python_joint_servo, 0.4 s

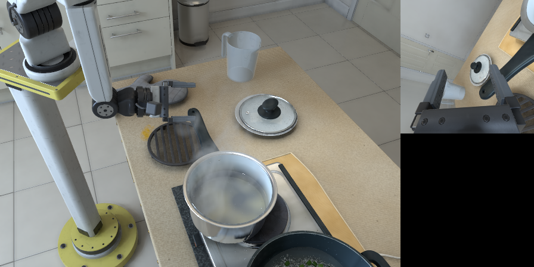R joints 21 39 142 123 81 50, 488 22 255, 80 58 -17, 26 -59 -77, 65. Camera 769 -532 783, -29 64 -71, 91 42 0
arm.servo_j([0.365, 0.673, 2.484, 2.153, 1.412, 0.877])
arm.gripper.move(0.065)

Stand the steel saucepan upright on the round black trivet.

arm.servo_j([0.453, 0.961, 2.397, 2.255, 1.641, 0.926])
